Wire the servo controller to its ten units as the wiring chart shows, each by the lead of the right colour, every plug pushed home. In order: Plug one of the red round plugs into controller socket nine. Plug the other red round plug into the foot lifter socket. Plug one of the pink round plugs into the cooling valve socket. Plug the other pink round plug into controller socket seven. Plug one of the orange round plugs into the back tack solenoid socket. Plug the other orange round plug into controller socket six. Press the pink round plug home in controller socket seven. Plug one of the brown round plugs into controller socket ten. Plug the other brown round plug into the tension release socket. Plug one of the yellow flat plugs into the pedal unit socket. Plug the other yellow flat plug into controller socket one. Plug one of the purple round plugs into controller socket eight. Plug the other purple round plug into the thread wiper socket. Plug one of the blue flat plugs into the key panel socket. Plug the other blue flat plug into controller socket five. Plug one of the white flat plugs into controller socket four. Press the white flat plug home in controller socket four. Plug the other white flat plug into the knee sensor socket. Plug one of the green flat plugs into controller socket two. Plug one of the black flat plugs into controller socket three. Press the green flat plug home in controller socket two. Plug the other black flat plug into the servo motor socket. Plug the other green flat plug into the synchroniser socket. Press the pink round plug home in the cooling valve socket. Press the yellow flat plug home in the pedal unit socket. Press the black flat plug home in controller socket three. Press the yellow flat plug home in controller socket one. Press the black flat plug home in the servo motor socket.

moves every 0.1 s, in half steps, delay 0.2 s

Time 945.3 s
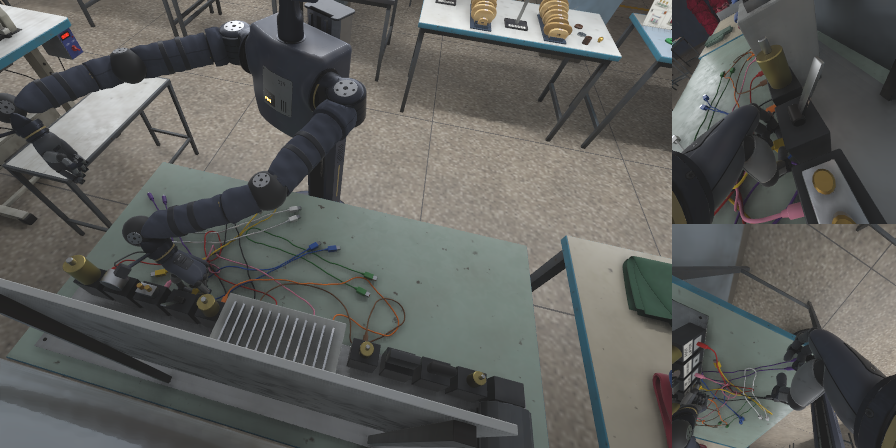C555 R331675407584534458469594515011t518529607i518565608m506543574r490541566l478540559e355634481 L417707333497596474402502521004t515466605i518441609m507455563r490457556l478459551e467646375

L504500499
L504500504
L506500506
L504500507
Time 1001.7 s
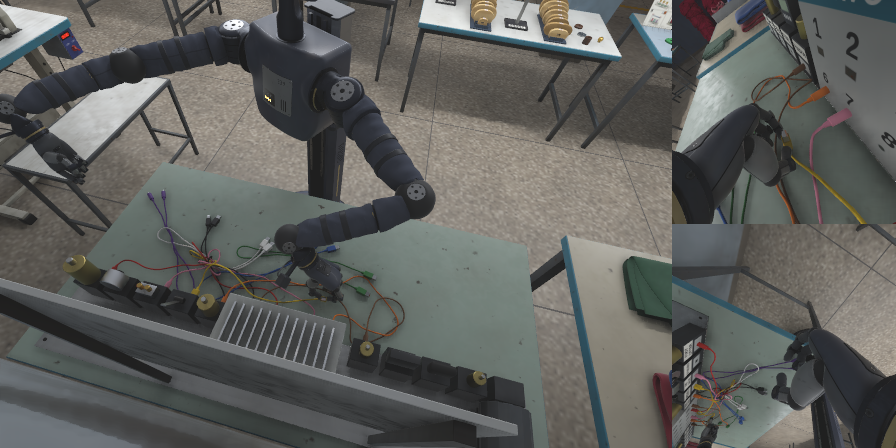C555 R331676407584534458470594515011t518529607i518565608m506543574r490541566l478540559e355634481 L504710334495598483403500524005t519467607i519441609m507455563r489457556l478458551e555642369

L499504496
L499506496496500501500
L499506496494500500500
L500504494494500500500
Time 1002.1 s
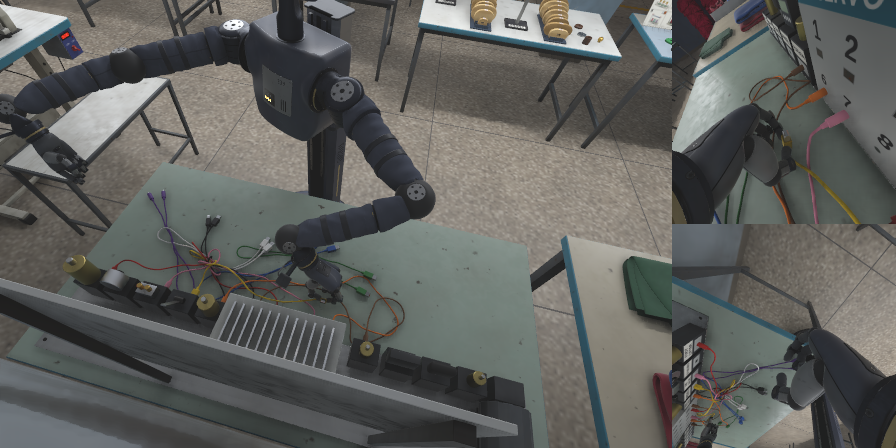C555 R331676407584534458470594515011t518529607i518565608m506543574r490541566l478540559e355634481 L503710333494598480403499525005t519467607i519441609m507455563r489457556l478458551e555642369

L500504494494500500500
L501506496496500501500
L501504499
hold
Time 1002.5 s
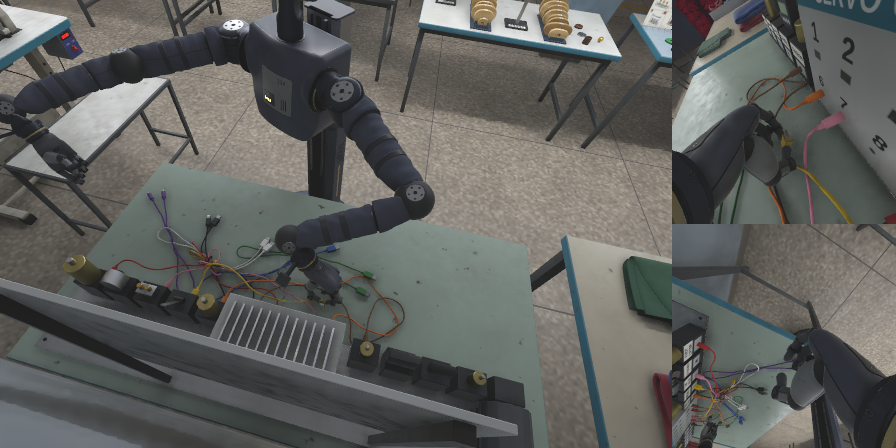C555 R331676407584534458470594515011t518529607i518565608m506543574r490541566l478540559e355634481 L503711332494597476403500525004t520467607i519441609m507455563r489457556l478458551e555643369

hold
hold
hold
hold
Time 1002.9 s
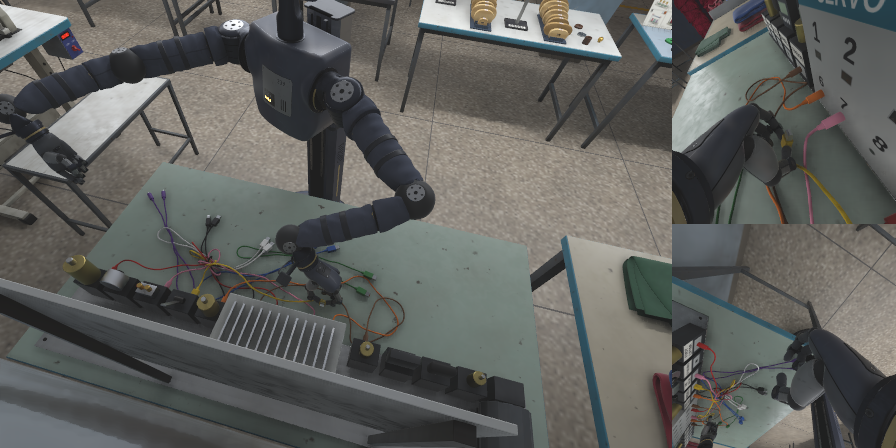C555 R331676407584534458470594515011t518529607i518565608m506543574r490541566l478540559e355634481 L503711332493597476403500525004t520467607i519441609m507455563r489457556l478458551e555643369

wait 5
L501504499
L500506497t500480488
L501508496
hold
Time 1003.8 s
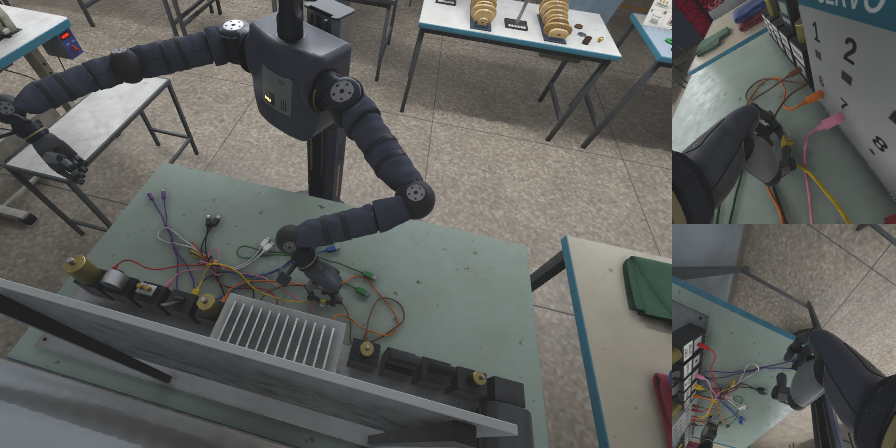C555 R331676407584534458470594515011t518529607i518565608m506543574r490541566l478540559e355634481 L503711331493597476403499525004t520467607i519441609m507455563r489457556l478458551e555643369

L503506497
L501508496
L501508496
hold
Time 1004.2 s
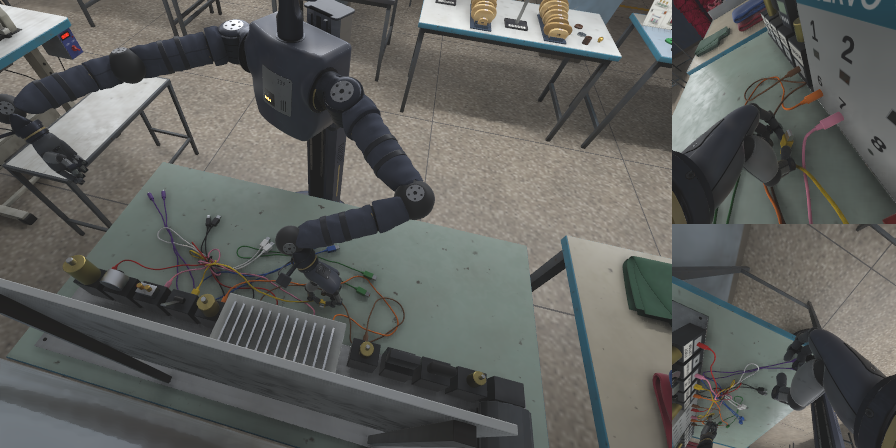C555 R331676407584534458470594515011t518529607i518565608m506543574r490541566l478540559e355634481 L503711331493597476403499525004t519467607i519441609m507455563r489457556l478458551e554643369

L504508496
hold
L504508496
L503508497
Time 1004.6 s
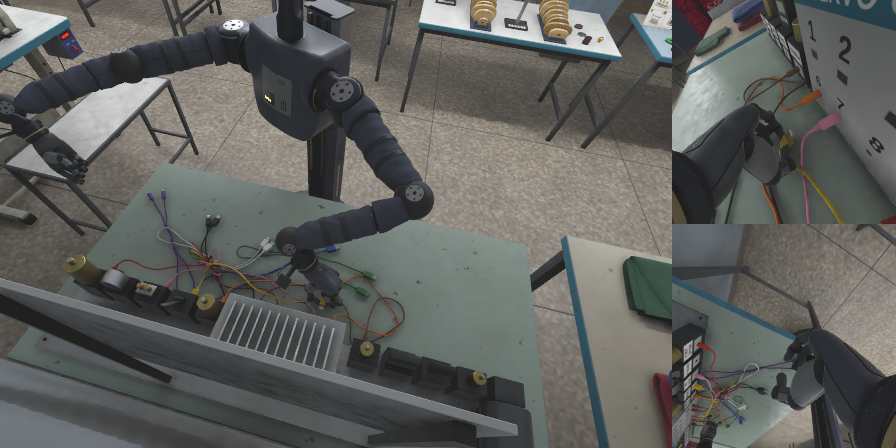C555 R331676407584534458470594515011t518529607i518565608m506543574r490541566l478540559e355634481 L503712330493597476403499525004t519467606i519441609m507455563r489457556l478458551e554643369

L503508497
L503508497
L503508497
L503508497
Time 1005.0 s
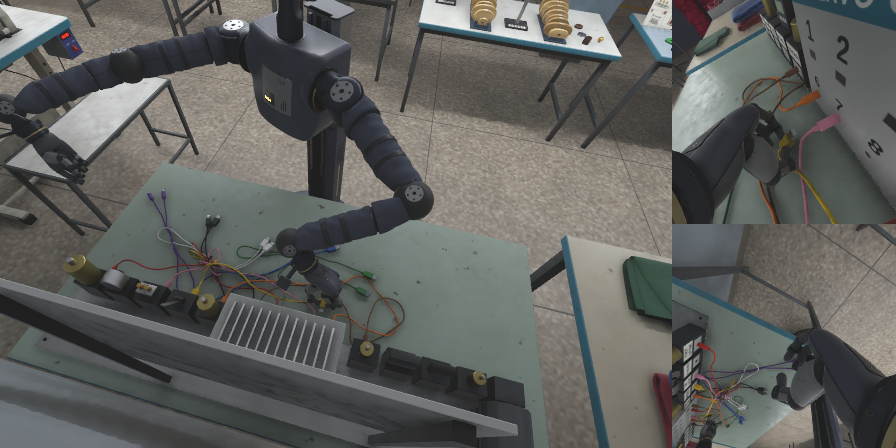C555 R331676407584534458470594515011t518529607i518565608m506543574r490541566l478540559e355634481 L503712330493597476403499525004t519467606i519441609m507455563r489457556l478458551e554643369

L504508496
L504508496
L503508497
hold
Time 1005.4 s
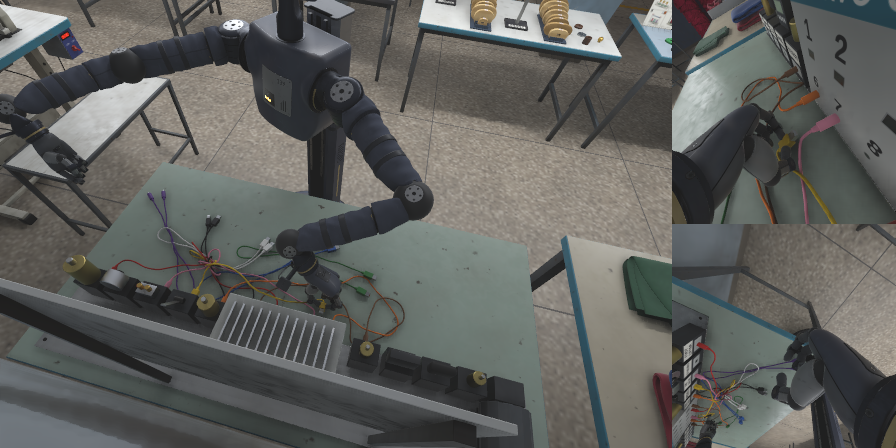C555 R331676407584534458470594515011t518529607i518565608m506543574r490541566l478540559e355634481 L503713329493597476403499525004t519467606i519441609m507455563r489457556l478458551e554643369

hold
hold
hold
hold
